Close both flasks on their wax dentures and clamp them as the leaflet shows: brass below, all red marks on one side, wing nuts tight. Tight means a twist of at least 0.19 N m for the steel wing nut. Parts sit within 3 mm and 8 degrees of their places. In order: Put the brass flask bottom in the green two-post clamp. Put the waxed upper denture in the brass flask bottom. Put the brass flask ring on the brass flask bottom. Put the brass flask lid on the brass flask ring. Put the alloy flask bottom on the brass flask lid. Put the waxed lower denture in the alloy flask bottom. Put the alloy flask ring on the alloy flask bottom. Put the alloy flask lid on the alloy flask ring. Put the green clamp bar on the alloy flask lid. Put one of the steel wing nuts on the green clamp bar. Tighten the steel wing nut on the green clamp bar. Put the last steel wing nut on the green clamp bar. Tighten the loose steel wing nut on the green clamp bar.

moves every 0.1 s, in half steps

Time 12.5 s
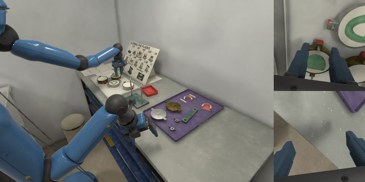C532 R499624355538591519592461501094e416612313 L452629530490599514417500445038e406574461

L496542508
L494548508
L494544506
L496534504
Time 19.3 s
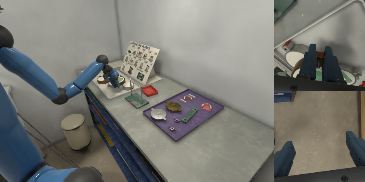C532 R491623271537591481555462426094e408613312 L454629479525594523405519524016e382606420

L522498489502506498500 B501495515
L523496487502506500500 B501495516
L525496487502506500500 B501495517
L525496487502508498500 B501494518
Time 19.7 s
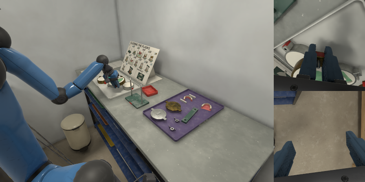C532 R496624275538591483559462429094e411613312 L455629479525594523405519524016e382605419

L525496485502508498500 B501494518
L525496485502508500500 B501494518
L527496485502508500500 B501494519
L529496483500508500500 B502494520
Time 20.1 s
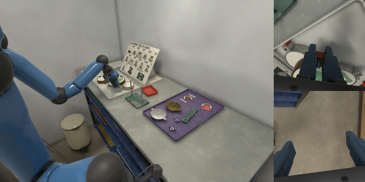C532 R502624281539591485563462433094e415613313 L454629479525594523405519524016e382604418

L529496483500508498500 B502494521
L529496485502508498500 B501494521
L529498483502508500500 B501493521
L531494481502508500500 B501493522
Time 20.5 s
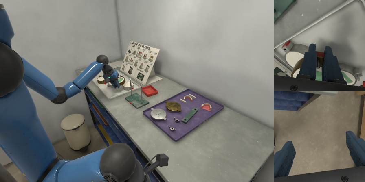C532 R508624288540591488567461437094e419613314 L454629479525594523405519524016e383603417

L533494481502508498500 B501493522
L531496481502508498500 B502493522
L531496481502510500500 B502493523
L533498483502510500500 B501493524
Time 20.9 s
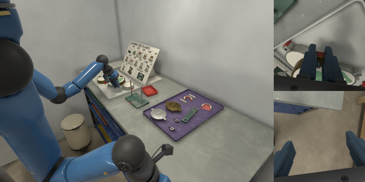C532 R514624295541591490572462442094e423613316 L455629478525594523405519524016e383602416

L533496483502510498500 B501493524
L533494479502510498500 B502493524
L533496479502508500500 B502492524
L535498481502508500500 B501492524
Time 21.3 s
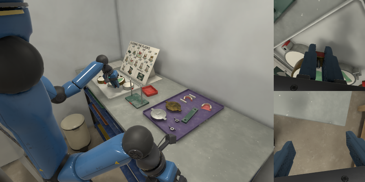C532 R519623304542591494576461447094e427613317 L454629479525594523405519524016e384600414

L535496481502510498500 B501493524
L535496479502510498500 B502493524
L533496481502510498500 B502492524
L533496481502510500500 B501492525
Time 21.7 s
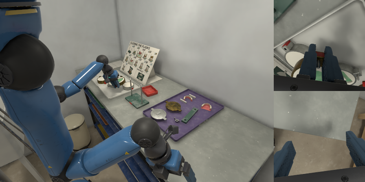C532 R524623313542591497580461453094e432613320 L454629479525594523405520524016e384599413

L535494479500510500500 B501492525
L535496479500510498500 B502492524
L535496479502510498500 B502493524
L535496481502508500500 B502493524
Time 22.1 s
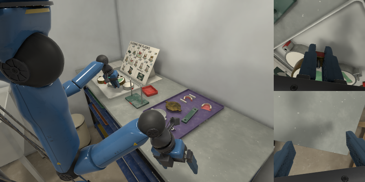C532 R529624323542591500583462459094e436613322 L454629479525594523405520524016e385597411

L533496481502508500500 B501492525
L533496481502510498500 B501492525
L533496479502510498500 B502493524
L535494481502510500500 B502493523
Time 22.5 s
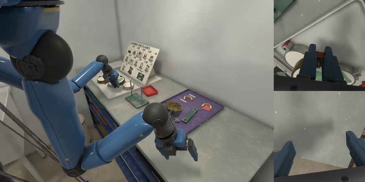C532 R532624333542591503586462466094e440613325 L454629479525594523405520523016e386596410

L533496483502510500500 B501493523
L533498481502508498500 B501493523
L531496481502508498500 B502493523
L531496481502510500500 B502493523
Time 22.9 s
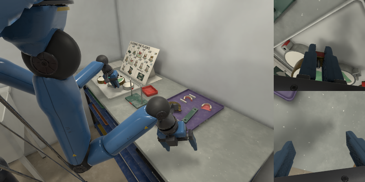C532 R534624343542591506588462472094e443613328 L454629479525594523405520523016e387594408

L531496483502510500500 B501493522
L531496483502508500500 B501493522
L531496481502508498500 B501493522
L529496483502508498500 B501493521
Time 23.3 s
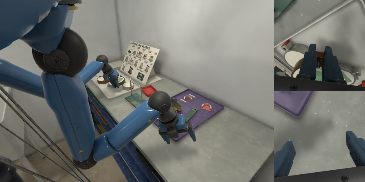C532 R536624352541591509590462478094e446613331 L454629479525594523405519523016e388592407

L529496483502508500500 B501494520
L529494485502508500500 B502494519
L527496487502508498500 B502494519
L527498485502508498500 B501494519
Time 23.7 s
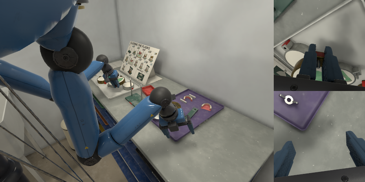C532 R538624360540591512591462484094e449613334 L454629479525594523405520524016e389591406

L525498485502506500500 B501495518
L523494485502506500500 B501495517
L523494485502506498500 B501495517
L523496487500506498500 B501495517
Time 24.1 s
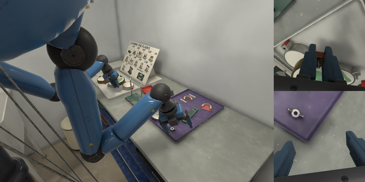C532 R538624368540591514592462489094e451613337 L454629479525594524405520523016e389590405

L522496489500506500500 B501495516
L520496491502506500500 B501495514
L520498489502506500500 B501495514
L518496489502506500500 B501496513
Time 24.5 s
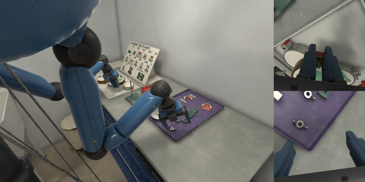C532 R538624374539591516592462493094e453613339 L454629479525594523405519523016e390589404

L516494491502506498500 B500496512
L516496491502504498500 B500497512
L514496491502504500500 B501497511
L514496493502504500500 B501497510
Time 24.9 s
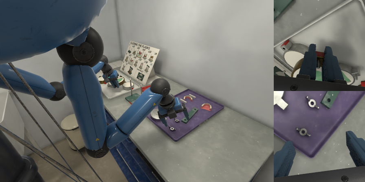C532 R538624379538591517592462497094e454613341 L454629479525594523405519523016e391588403

L512496492502504498500 B500497509
L512498492 B500497508
L510496492502502500500 B501497508
L508496494502502500500 B501498507
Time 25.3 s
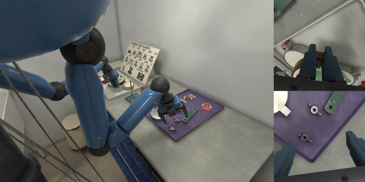C532 R538624383538591518592462499094e455613342 L454629479525594523405520523016e391588403

L506496496502502500500 B500499506
L506496496502502500500 B500499505
L504496496502502498500 B500498504
L504496496 B500499503
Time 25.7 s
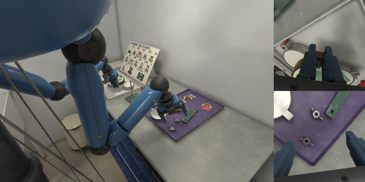C532 R538624385538591519592462501094e455613343 L453629479525594523405520523016e392587402

L504496498502502500500
L502496498
hold
hold
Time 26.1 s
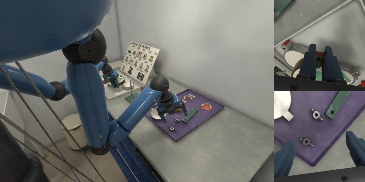C532 R538624386538591519592462501094e455613343 L454629479525594523405519523016e392587402

L500496500
hold
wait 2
L487498481506506500500
L475500463510512502500
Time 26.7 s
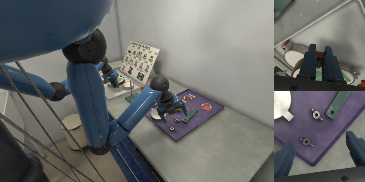C532 R538624386538591519592462501094e455612343 L453629478525594524405519526016e390589401

L462504443512518502500
L453504428516524505500
L447508420518528507500
L453508420516528507500
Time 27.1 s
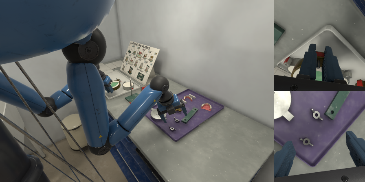C532 R538624385538591519592462501094e455613343 L443630463527592530411512543016e380602386

L479508423512528510500
L509508428505530514500
L540510441497528518500
L566510452491526518500
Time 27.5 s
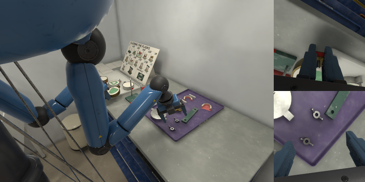C532 R538623385538591519592461501094e455613343 L444633447523593527422501562016e378606377

L578506457489528518500
L578506459489528516500
L581504469490524512500
L585504487492520510500
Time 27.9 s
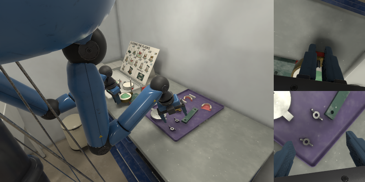C532 R538624386538591519592462501094e455613343 L462635439514598514436498577016e392598383

L578502513496512504500
L565500532
L543502532
L523504521
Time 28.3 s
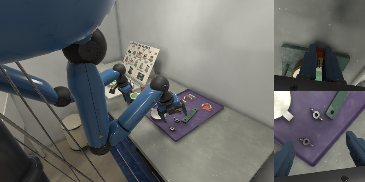C532 R538624386538591519592462501094e455613343 L476637443512599510441499580016e405587390

L510502510
hold
hold
hold
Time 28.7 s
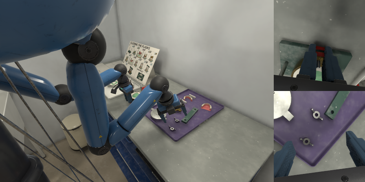C532 R538624385538591519592462501094e455613343 L477638445513599511440499580016e406586391

L500500496502502498500
L500502492502502496500
L500502494
L500500498502500496500
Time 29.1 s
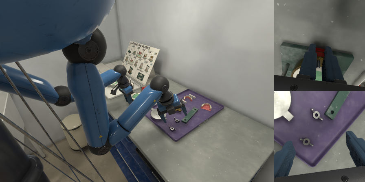C532 R538624385538591519592462501094e455613343 L477639444514598511441499581016e405587390

L500504500
L500508500
L500504500
hold
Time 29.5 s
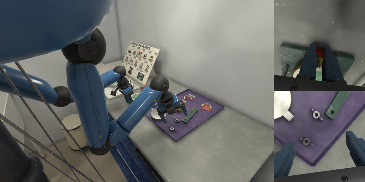C532 R538624385538591519592462501094e455612343 L477640444515598512441499581016e404587389

hold
L498492500
L498484500
hold
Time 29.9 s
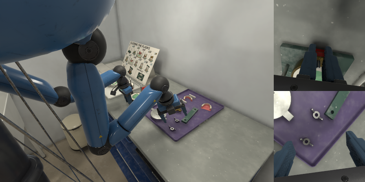C532 R538624386538591519592462501094e455613343 L477639444515598511441499581016e404588389

L502490500
hold
hold
hold
hold
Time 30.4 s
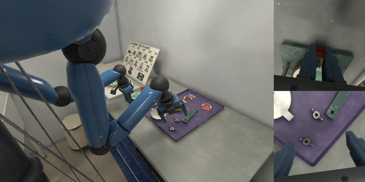C532 R538624385538591519592462501094e455613343 L477638444515598512441499581016e404587389

L500498500500502500500
L500502498
L500506500
L500508500
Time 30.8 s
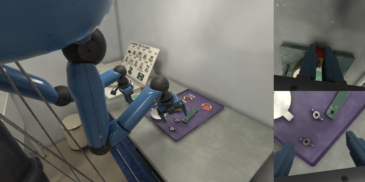C532 R538624385538591519592462501094e455613343 L477639444514598511442499581016e405587390

L500504500
hold
L498500500500500500500
hold
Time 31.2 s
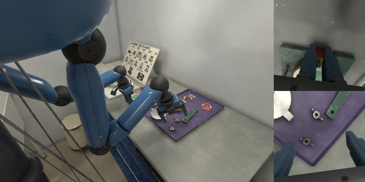C532 R538624385538591519592462501094e455612343 L477639444514598511442500581016e405587390

R500500500500500500473 L500502500500500502522
hold
L500504500500500500500
hold
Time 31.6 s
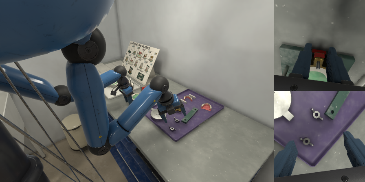C532 R538624385538591519592462501078e455613343 L477640444514598510442500581036e405586390

L500500500
hold
R502498500498498500500 L498496498
R516500511492482498500 L486486489
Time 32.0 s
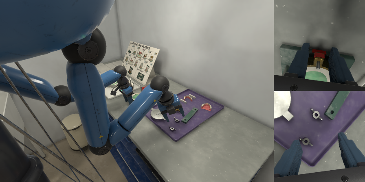C532 R538624386537591518592461504067e456613343 L477639443514598510442500581038e405587390

R533502523486464493500 L471478483
R553506536478444491500 L449472484504498496500
R566506547470426489500 L430468491510496490500
R572506551469418485500 L416474505515494485500
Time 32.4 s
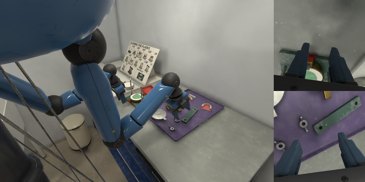C532 R551625395535592519575460552067e468612350 L464633440519597516440498580038e395596384

R574506551469418483500 L409480515517490483500
R574504551469418481500 L406480508517490485500
R576504551471418479500 L408480496515490487500
R578506551471418479500 L411480479508490488500
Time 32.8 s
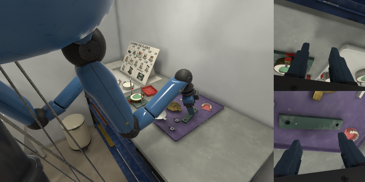C532 R568627406536591520522471593067e483609358 L444628441529591529434497575038e377607374

R576506551471418479500 L415480463504490492500
R570506547468422487500 L424482453500490498500
R562506542466428497500 L430486449498492500500
R553506536470438507500 L446488458498494500500
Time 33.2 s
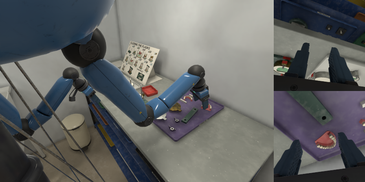C532 R583628417531594517464494593067e498602368 L427624430530590531429499571038e364611363

R543506530471446515500 L463492471498496500500
R537506525473450519500 L481496485
R535504523475452519500 L494500496
R533504523479454521500
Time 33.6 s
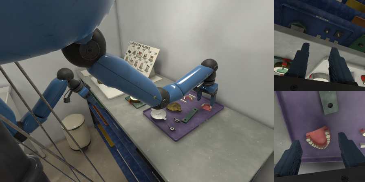C532 R591630423512599506431504573067e515588378 L424623427529590531428499570038e360612359

R531504521483456521500
R521512515489468516500
R512522508494480510500
R504520504496490504500
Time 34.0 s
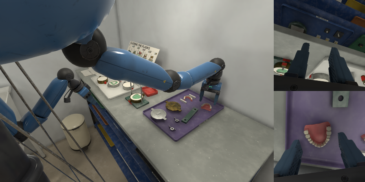C532 R596633426500600499417500556067e527572385 L424624427529591531428499570038e360612359

hold
hold
R500516498
R502534496
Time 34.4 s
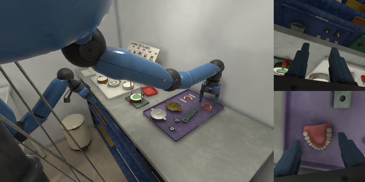C532 R596636425500600499417501555067e527571385 L424624427529591531428499570038e360612359

R502536496
R500528498
R500516500
hold
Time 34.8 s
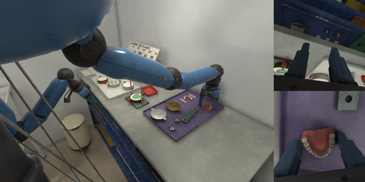C532 R596642425500600499417501555067e528570386 L424624427529591531428499570038e360612359

hold
hold
hold
R498500500500500500496
hold
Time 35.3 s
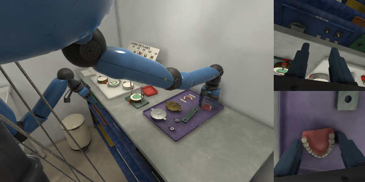C532 R596642425500600499417501555067e528570386 L424624427529591531428499570038e360612359

hold
R500498498500500500496
R500498498500500500496
R500500500500500500496
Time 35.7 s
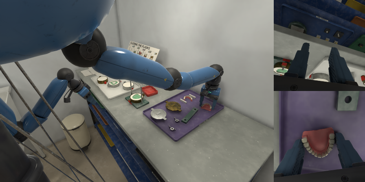C532 R596641425500600499417501555056e528570386 L424624427529591531428499570038e360612359

R500500500500500500496
R500498500500500500496
R500500500500500500496
hold
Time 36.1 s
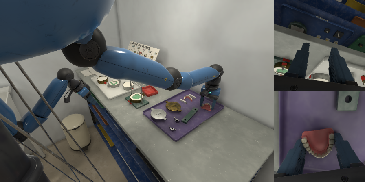C532 R596642425500600499417501555054e528570386 L424624427529591531428499570038e360612359

R500490500500500500496
R500472500
R500462500
R500460500
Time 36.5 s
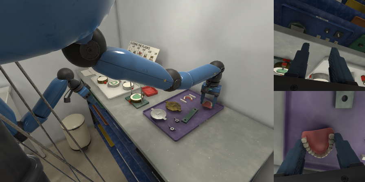C532 R596636425500600499417501555054e527571385 L424624427529591531428499570038e360612359

R500468500
R498484500
hold
R500500500
hold
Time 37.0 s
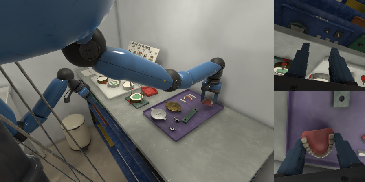C532 R596633425500600499417501555054e527571385 L424624427529591531428499570038e360612359

R500496500 L500496500
R500486500e502488500 L500488500e502488500
R500474500e502472500 L500474498e500474500
R500462498e500462500 L500464498e500462500
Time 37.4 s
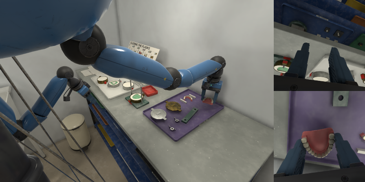C532 R596630425500600499417501555054e527568385 L424620427529591531428499570038e361609360

R500454498e500460498 L498454500e502458502
R500448498e500460500 L498448500e504458504
R498450500e500460500 L500450500e504460504
R498458500e500460500 L502458500e502460502
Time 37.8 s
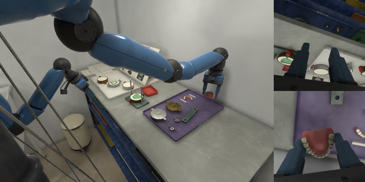C532 R596619425500600499417501555054e527560385 L424610427529591531428499570038e361600360

R500460500e502458500 L500460500e500460500
R500460500e502458500 L500460500e500460500
R500460500e500460500 L500460500e500460500
R500462500e500460500 L500464500e498460498
